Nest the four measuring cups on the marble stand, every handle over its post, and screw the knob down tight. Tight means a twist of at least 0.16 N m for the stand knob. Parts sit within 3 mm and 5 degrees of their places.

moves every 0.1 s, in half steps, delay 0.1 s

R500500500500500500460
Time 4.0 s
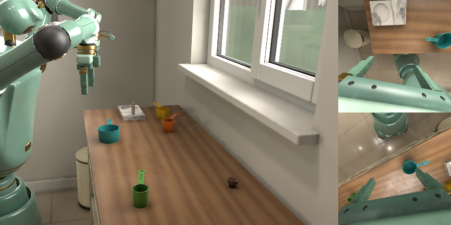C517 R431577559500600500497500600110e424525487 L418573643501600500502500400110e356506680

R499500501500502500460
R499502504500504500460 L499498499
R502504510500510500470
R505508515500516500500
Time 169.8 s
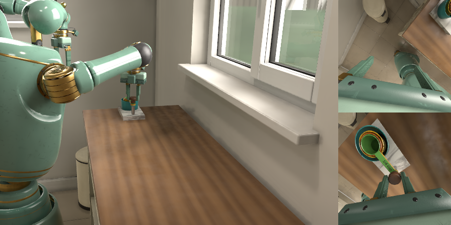C517 R462610646498600499599502486034e475545576 L376573669501600501565500424110e305507659

R499498499500500500494
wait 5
R499498499500510500500
R499498499500540500500
R499498499500566500500
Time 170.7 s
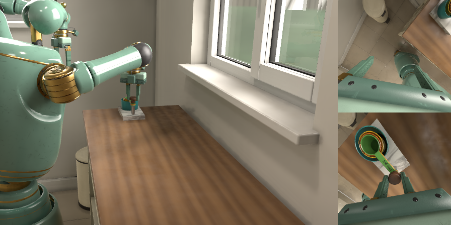C517 R462610646498600499599502483033e475545575 L376573669501600501565500424110e305507659

R499498499500578500500
R500498500500578500500
R500498500500580500500
R500498500500578500500
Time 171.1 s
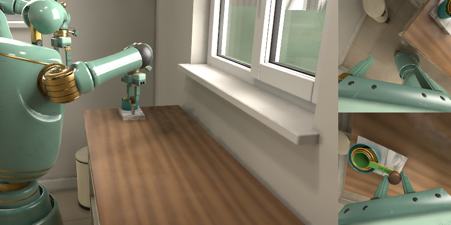C517 R461610646498600500575502434033e476546575 L376573669501600501565500424110e305507659

R500498500500578500500
R499498499500578500500
R499498499500580500500
R499498499500580500500
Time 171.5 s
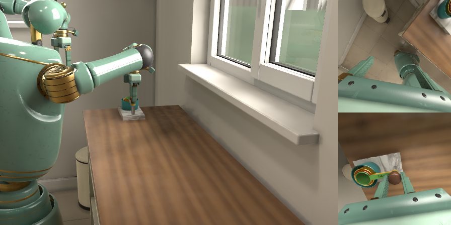C517 R461610646499600502526502403033e477547575 L376573669501600501565500424110e305507659

R499498499500580500500
R500498500499578501500
R500498500499578501500
R500500500500578500500
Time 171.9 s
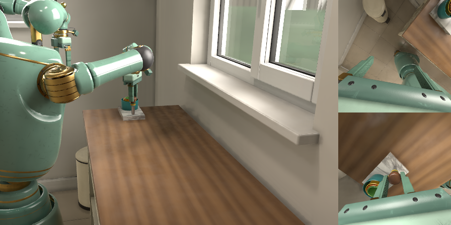C517 R461610646499600502466502406033e477548575 L376573669501600501565500424110e305507659

R499500499500578500500
R499500499500580500500
R499500499500580500500
R499498499500578500500
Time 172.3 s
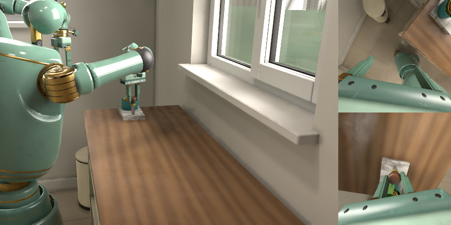C517 R461610647500600502424502435033e477550575 L376573669501600501565500424110e305507659

R499498499500496500500
hold
hold
hold
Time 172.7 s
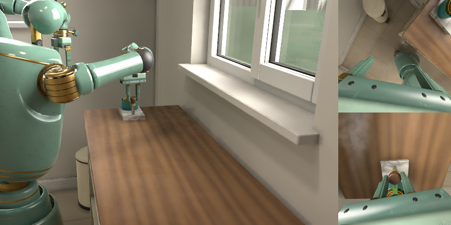C517 R462610647501600502412502453033e477550575 L376573669501600501565500424110e305507659

hold
R499498499500500500518
hold
hold
hold
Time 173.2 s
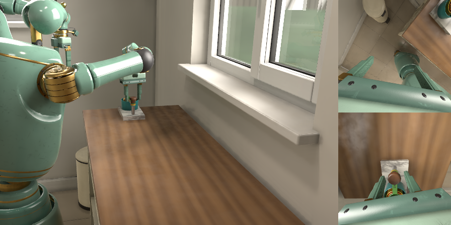C517 R461610647501600502412502453051e477550575 L376573669501600501565500424110e305507659

hold
hold
R499500499499500501500
R499500499497500503500
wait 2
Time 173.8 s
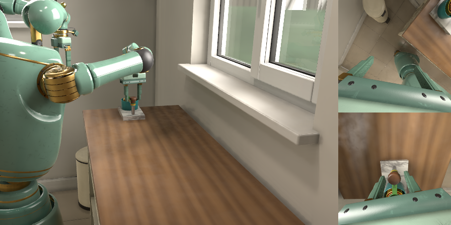C517 R461610647500600501412500453051e477550575 L376573669501600501565500424110e305507659

R499498499500492500500
R500498500500454500500
R500498500500412500500
R500498500500392500500
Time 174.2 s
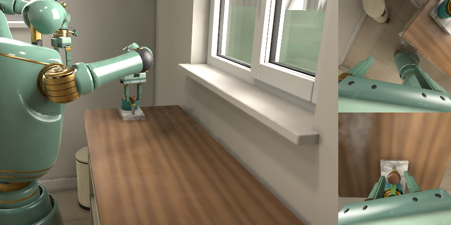C517 R461610647499600500420500441051e476550575 L376573669501600501565500424110e305507659

R500498500501390501500
R500500500501398501500
R500500497500436500500
R499498499501478499500
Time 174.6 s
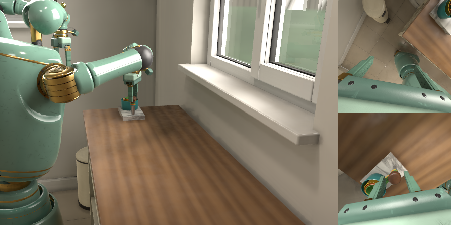C517 R461610646499600500487500401051e476548575 L376573669501600501565500424110e305507659

hold
R500498500500500500500
hold
hold
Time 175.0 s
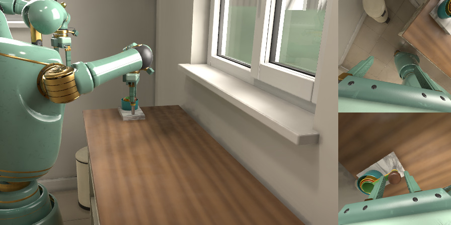C517 R461610646499600500497500400051e476547575 L376573669501600501565500424110e305507659

hold
R499500499500500500494
hold
R500498500500500500494
hold
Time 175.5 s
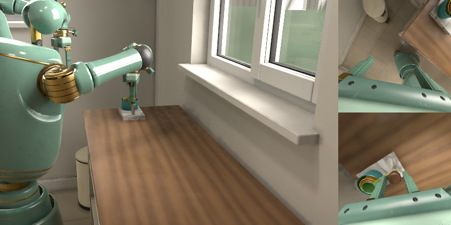C517 R461610646499600500497500400045e476547576 L376573669501600501565500424110e305507659

R499498499500500500494
R499500499
R500500500500500500494
hold
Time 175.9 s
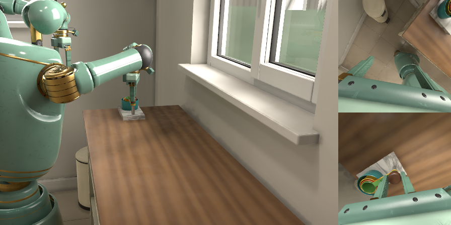C517 R461610646499600500497500400034e476547576 L376573669501600501565500424110e305507659

R500500500500500500494
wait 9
R499500499500506500500
R499500499500514500500
R500500500500520500500
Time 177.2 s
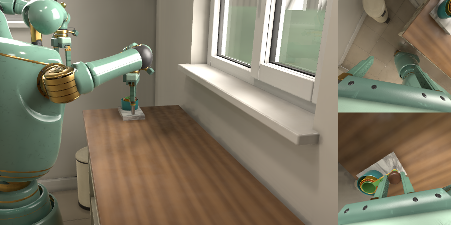C517 R461610646499600500497500400033e476547576 L376573669501600501565500424110e305507659

R501498499500522500500
R500498500500522500500
R499498499500516500500
R499498499500510500500
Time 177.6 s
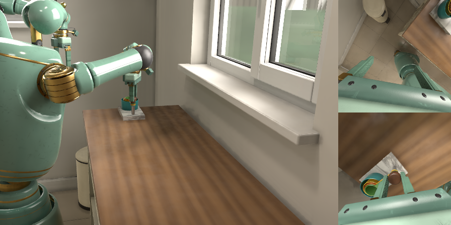C517 R461610646499600500481500402033e476548576 L376573669501600501565500424110e305507659

R499498499500508500500
R499498499500510500500
R500498500500510500500
R500498500500508500500
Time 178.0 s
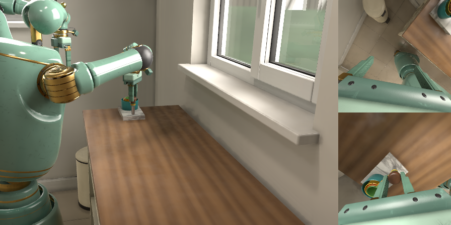C517 R461610646499600500474500403033e476548576 L376573669501600501565500424110e305507659

R499498499501508499500
R499498499501508499500
R500498500500498500500
hold
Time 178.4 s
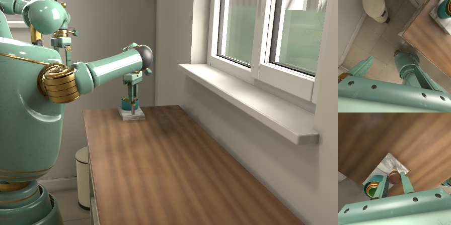C517 R461610646499600500469500405033e476548575 L376573669501600501565500424110e305507659

hold
hold
hold
R500498500500500500518
hold
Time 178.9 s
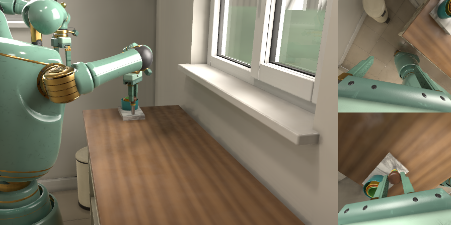C517 R461610646499600500470500404033e476548576 L376573669501600501565500424110e305507659

hold
R499500499
hold
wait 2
R499498499500484500500
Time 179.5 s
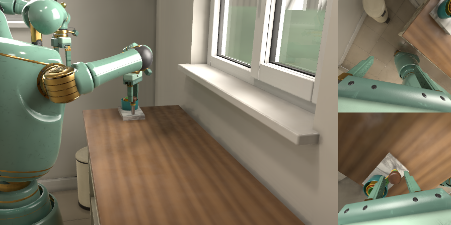C517 R461610647499600500470500404051e476548576 L376573669501600501565500424110e305507659

R500498497500454500500
R500498497500450500500
R500500500500472500500
hold
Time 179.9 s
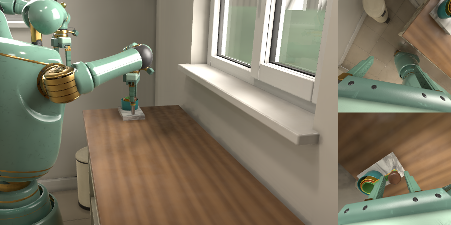C517 R461609646499600500497500400051e476547575 L376573669501600501565500424110e305507659

hold
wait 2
R499498499500500500460
R499498499500500500460
R500498497500500500460
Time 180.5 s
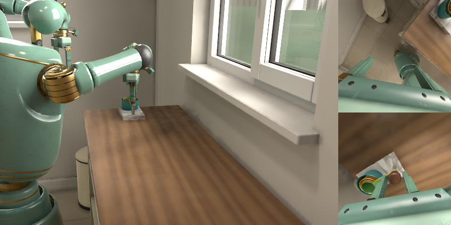C517 R461610646499600500498500400043e476547576 L376573669501600501565500424110e305507659

R500498500500500500490
R500498500500500500490
R500498500501500499490
hold
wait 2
